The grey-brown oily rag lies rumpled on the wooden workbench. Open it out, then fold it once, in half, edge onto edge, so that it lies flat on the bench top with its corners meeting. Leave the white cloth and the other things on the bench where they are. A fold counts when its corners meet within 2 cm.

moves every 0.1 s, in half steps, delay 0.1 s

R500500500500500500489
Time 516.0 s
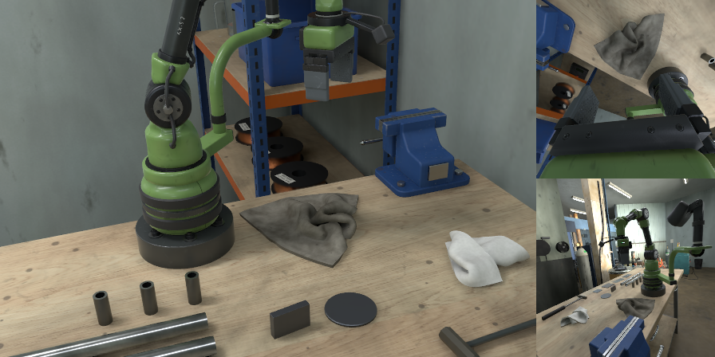C528 R523588497500600500454500411094

R502524494500492500500
R509560487500480500489
R514596479500470500500
R516612475500464500489
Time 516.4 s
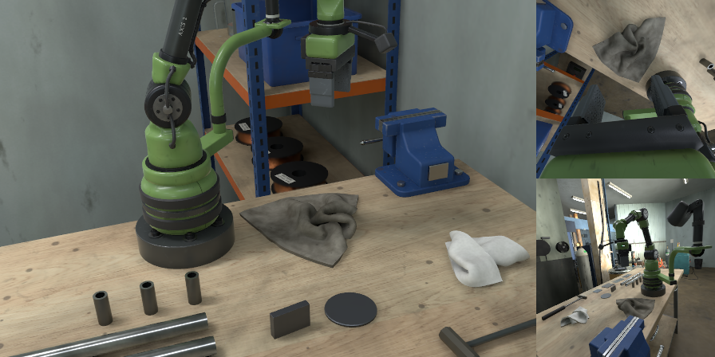C528 R524595495500600500462500408072

R516618473500462500500
R516616471500462500490
R516618471500462500500
R516616473500462498489
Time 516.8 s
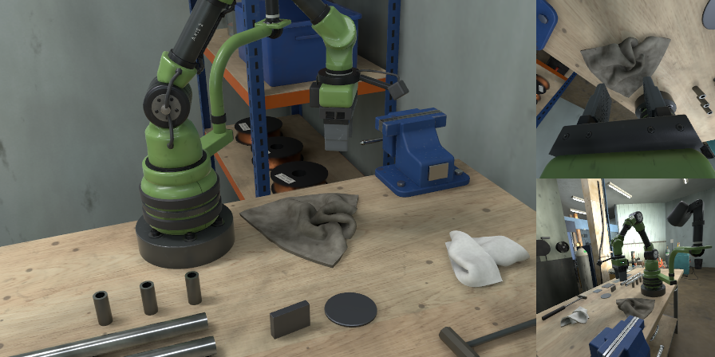C528 R527615491499600500483500402051

R518618473498462498500
R518616473498462498500
R514594479498468500500
R507556486500480500500
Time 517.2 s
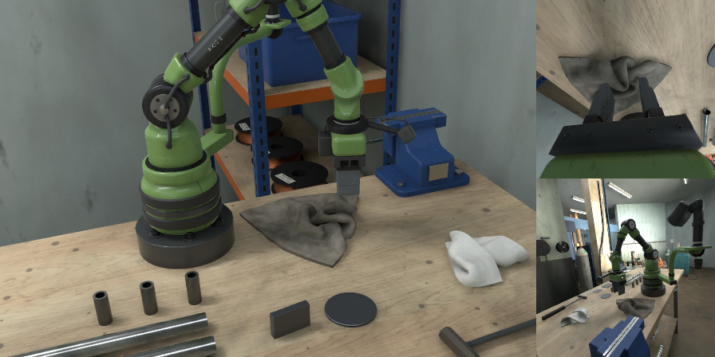C528 R529632487500600500502500400040

hold
R502504498
hold
hold
R506540502500504500500
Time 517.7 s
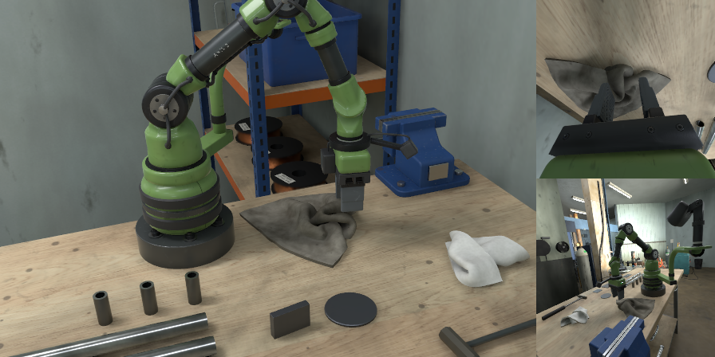C528 R530637486500600500508500400040

R510578503500508500500
R510590503
R506572500500504498489
R504542500
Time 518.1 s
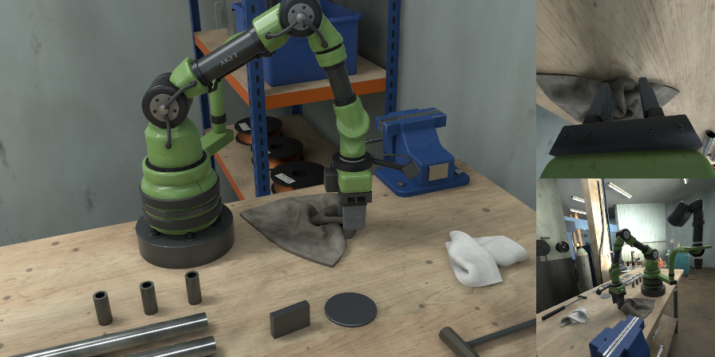C528 R531649486500600500504500400029

R502522500500500498488
R502508498
R502504498500500500491
R502502496
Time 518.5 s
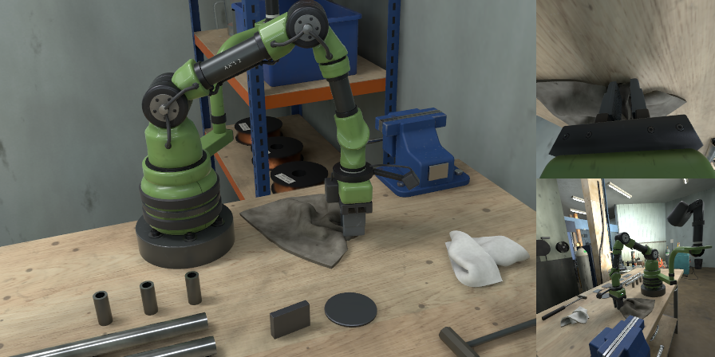C528 R532652486500600500504500400008

R502502496500500500495
R504502496
hold
R504500496
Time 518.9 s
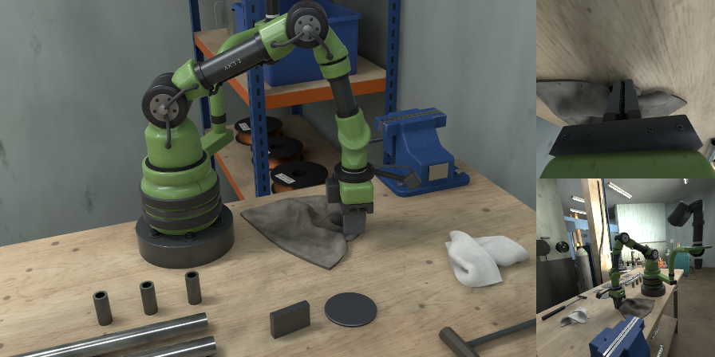C528 R532652486500600500504500400004

hold
hold
hold
hold
R509480493491508489500
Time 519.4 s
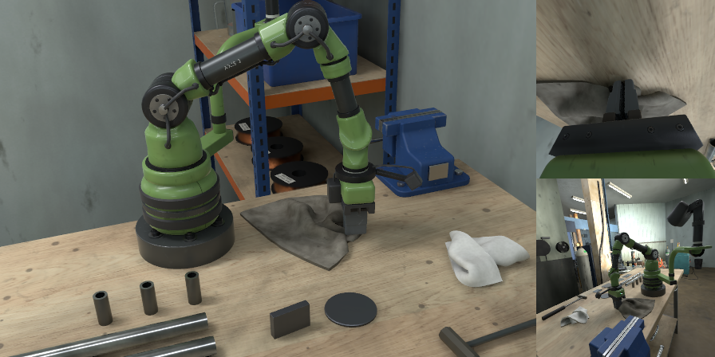C528 R533651485500600500504500400004

R517460485483516481500
R523450482480520472500
R525454482482518473500
R525462482484516473500
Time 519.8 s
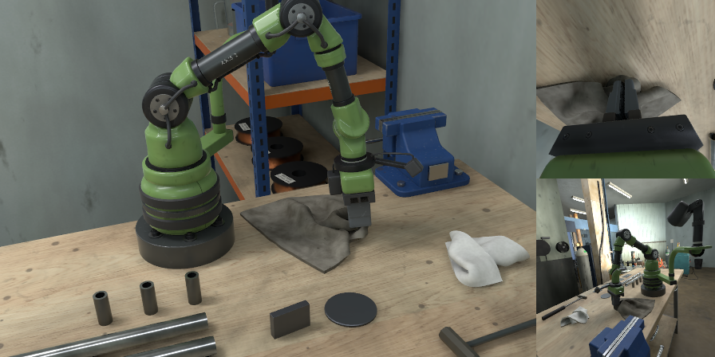C528 R536645483512599490495491401004

R528468480486516475500
R530472478486514475500
R534474476484514473500
R536472473482516469500
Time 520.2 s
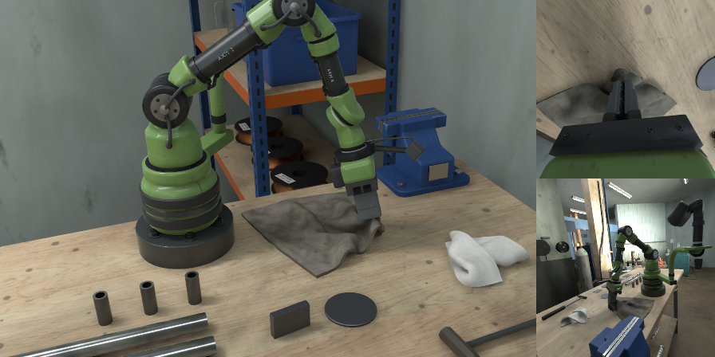C528 R540640479525595481486484402004

R538472473481518463500
R532480478483520461500
R525492486485518459500
R517508491488516465500
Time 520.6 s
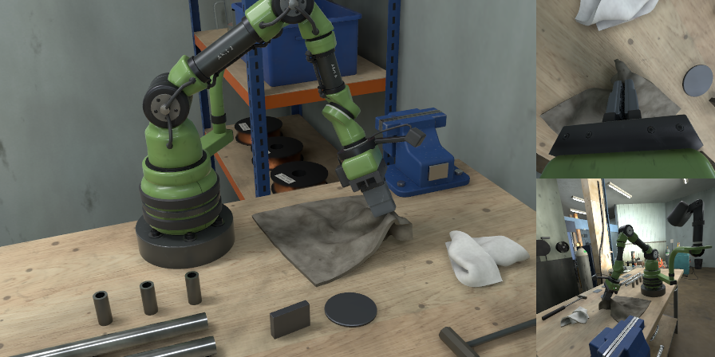C528 R545636475541585468472479407004

R510522497490512471500
R506536498493508479500
R502540500495504488500
R500530500
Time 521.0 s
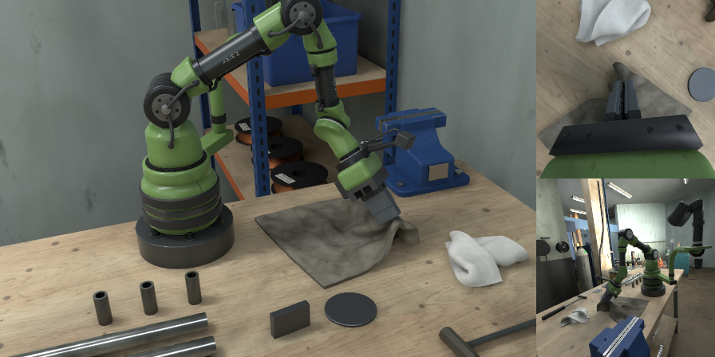C528 R547640475550578462464479409004

hold
hold
R500502500
hold
R500500500500500500513
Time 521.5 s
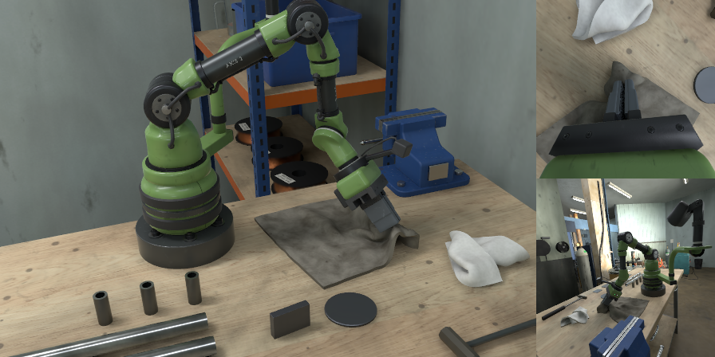C528 R547643475551577461464479409004

hold
R500498500500500500522
R498496500
R498492502500498500503
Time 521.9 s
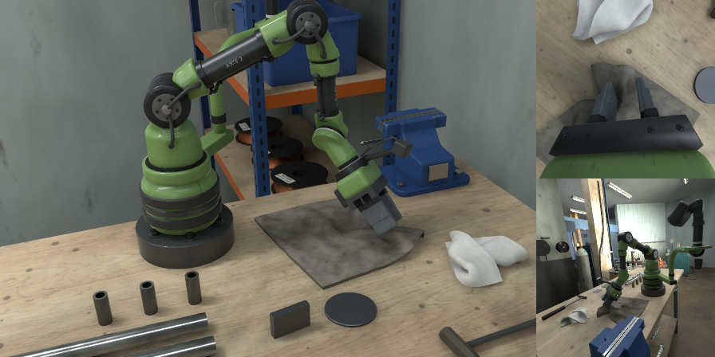C528 R547643475551577461464479409032

R492480505506498506500
R485466511513500517500
R477456510520504526500
R469454510524506532491
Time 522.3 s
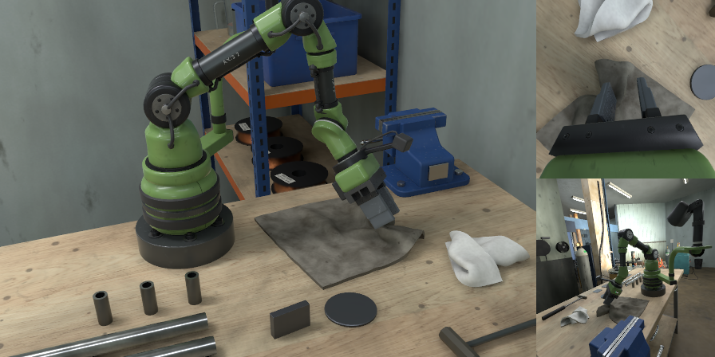C528 R544638476545582466465481408035

R464466501528512528500
R460482493528522524491
R457498483529528520500
R456506477527532520493
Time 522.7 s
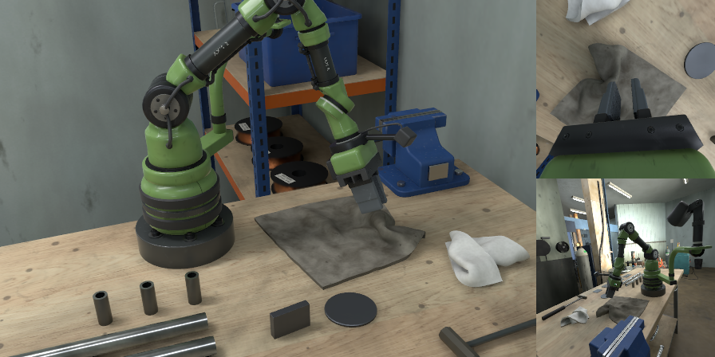C528 R538634475529592476458489410020

R454510477525532520500
R456510477523532520500
R456508477523532518495
R456508477523532518500
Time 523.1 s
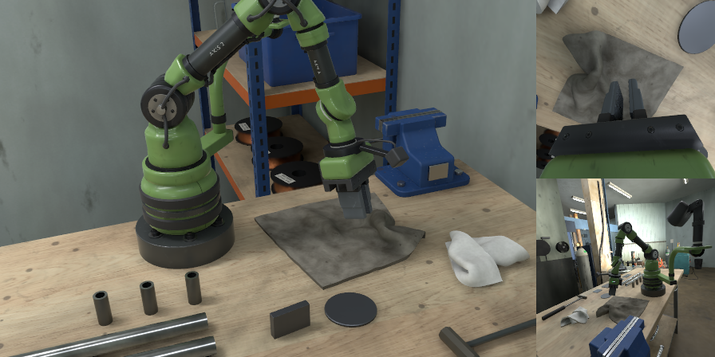C528 R531636471515598485443496418006

R456508477525532520494
R453508479527534520500
R461506483523528518500
R475504490515518511500
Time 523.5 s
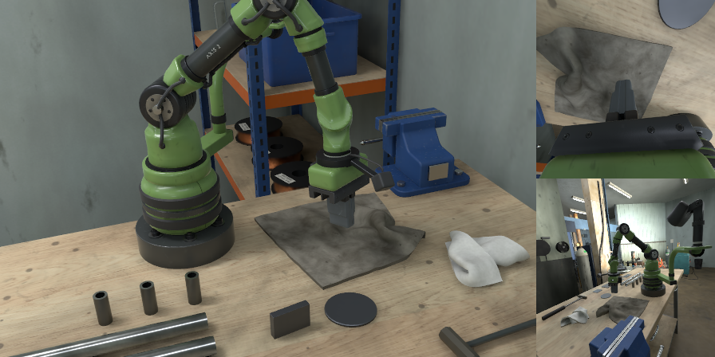C528 R524637468504600495430499428000

hold
hold
hold
hold
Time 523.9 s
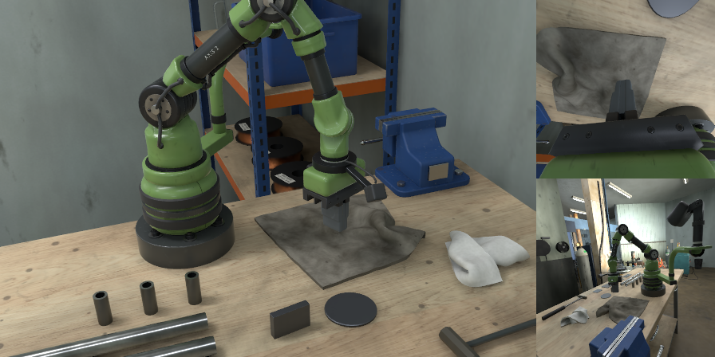C528 R522637467500600500426500432000

R486520467500510500500
R474544438500518500500
R473570432500518500500
R479580452
R490572475
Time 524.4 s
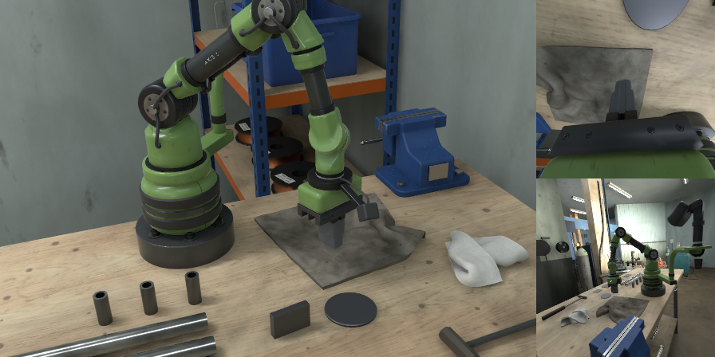C528 R519643459500600500422500438000

R493554487500502502500
R490532493500504502500
R478514494502506504500
R456504493505514510500
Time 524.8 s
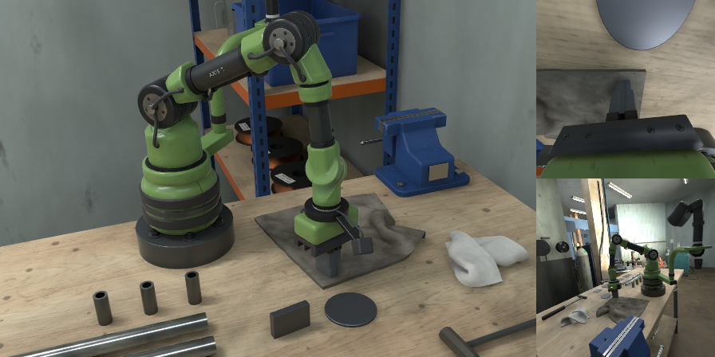C528 R517653456499600500420500440000

R432500491509522517500
R417498490513526521500
R408498493514528523500
R412498498516528523500
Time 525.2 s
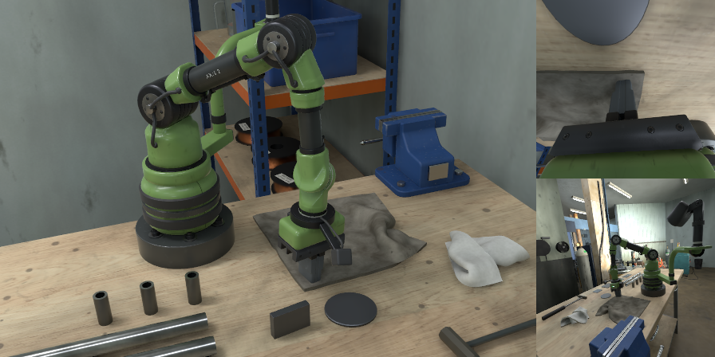C528 R508653455493600505415496448000

R422498502515526521500
R444494502511518515500
R468488502504510506500
R486472501498504500500
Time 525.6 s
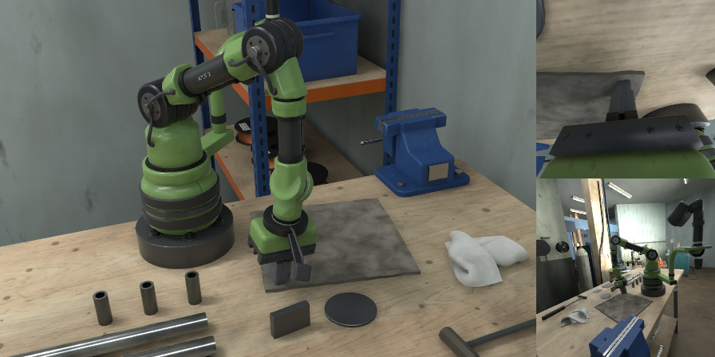C528 R495653454483597515409490460000

R496452504494500494510
R507438509493492489509
R517432515491482487524
R530442526491470485500
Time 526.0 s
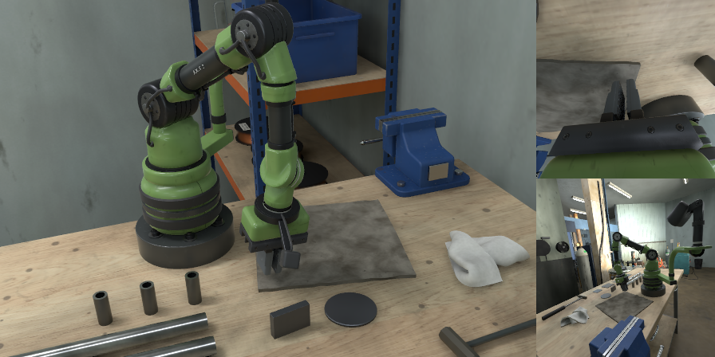C528 R494645455486598512409492460009

R540454533493460485521
R547464540493454487500
R549466542493452487515
R549468544493452487500
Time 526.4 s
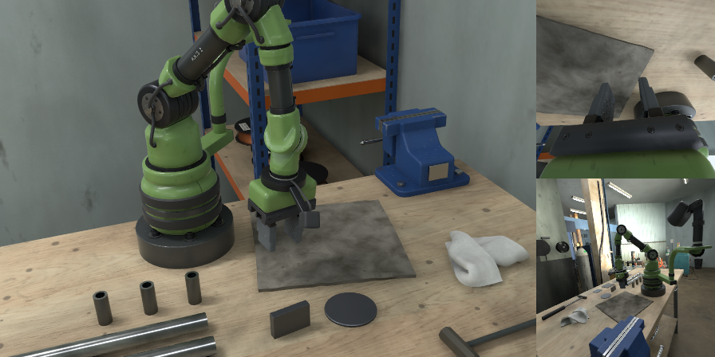C528 R501637460492600505419496441050

R547470542495454488500
R534478531497468490500
hold
hold
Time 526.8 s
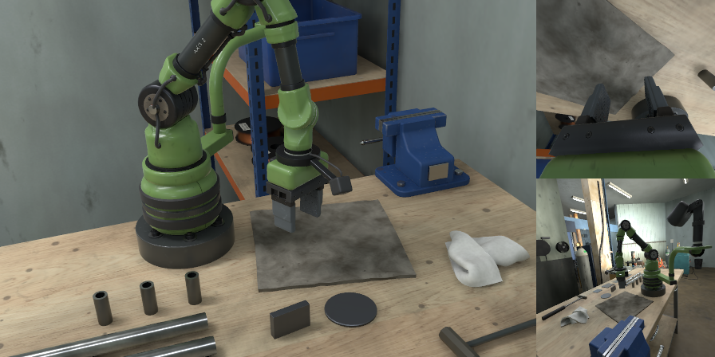C528 R508632467498600500435499424055

hold
hold
R506508530500484500500
R512514561500470500500
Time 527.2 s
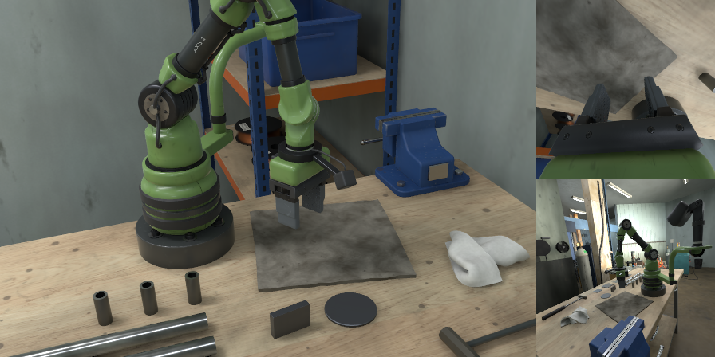C528 R508632467499600500436499423055

R514520585500458500500
R513522591502454500500
R513524593502454500500
R513524595502454498500
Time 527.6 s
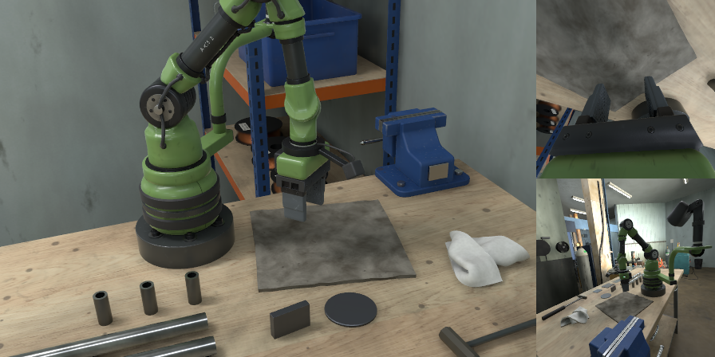C528 R510635478498600500452499412055

R515522595502454498500
R515522597502454498500
R515522595502454500500
R515522597500454500500
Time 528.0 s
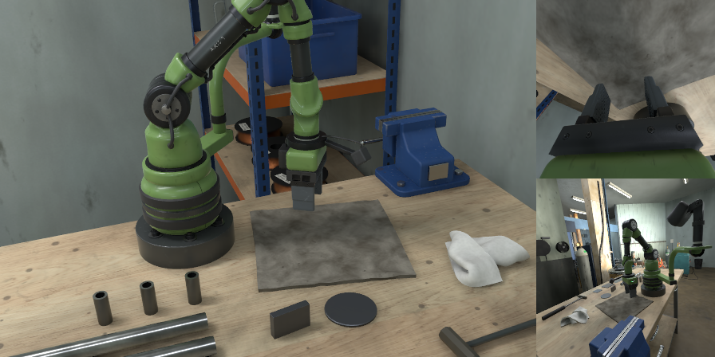C528 R512639494499600500477500403055

R515522595500454500500
R515520591500456498500
R511516565502468498500
R505508536
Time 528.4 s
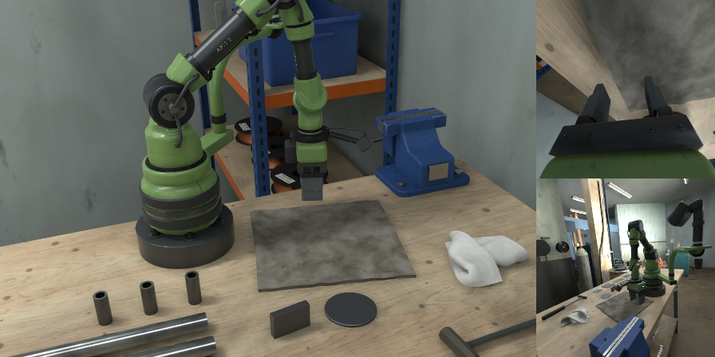C528 R514642509499600499503499400055

hold
hold
hold
hold
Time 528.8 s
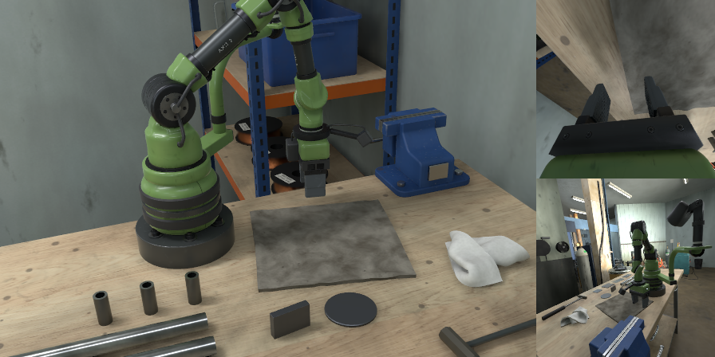C528 R515643514500600500510500401055

R500530500500500506500
R500556500499500510500
R500564500499500510500
R500550498500500506486
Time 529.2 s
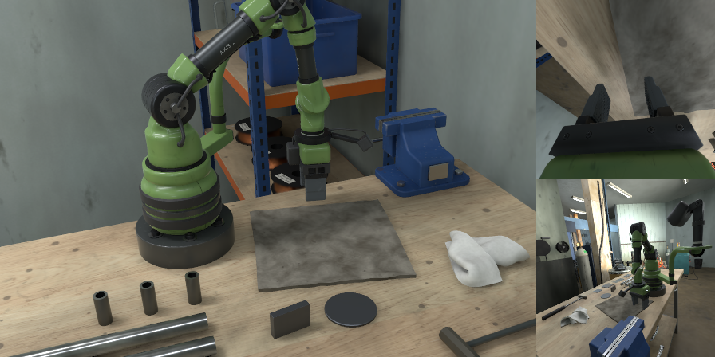C528 R515647514497600500510500401055

R500528494
R501512488500500500481
R501504486
R501500484500500500486
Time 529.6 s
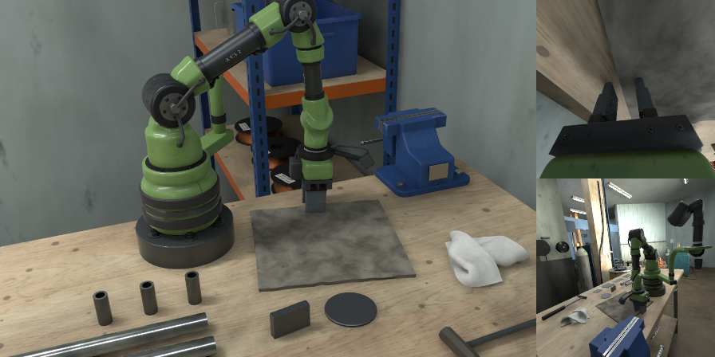C528 R515653513495600500510500401027

R503502482
R503500482500500500493
R501502482500500500493
R501500484
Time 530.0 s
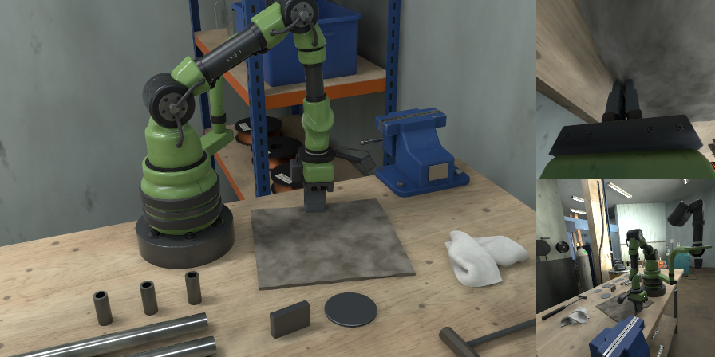C528 R516653510495600500510500401005

R501498488
R501496492
hold
hold
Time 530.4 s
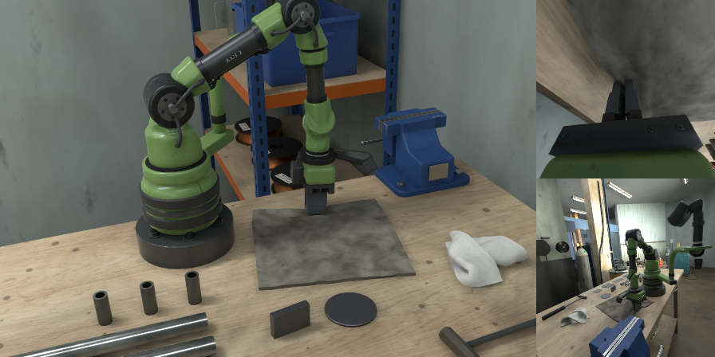C528 R516653508495600500511500401005

hold
R500470494506502500500
R501442486514502501500
R502416472520502501500
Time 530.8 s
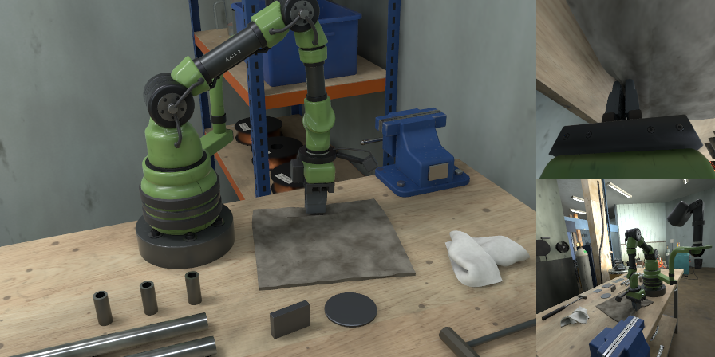C528 R516649507494600502510503401005

R503408458524502500500
R504410442526502498500
R505418426526500496500
R506434412526500496500
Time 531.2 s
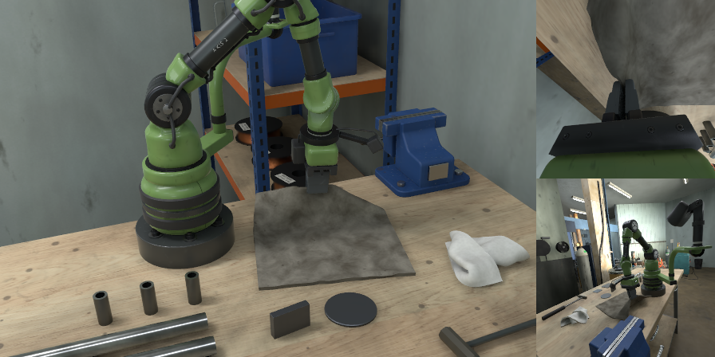C528 R517634499495598517509517402005

R509450400526500496500
R510470392526500498500
R510490388526500500500
R508512390526500502500
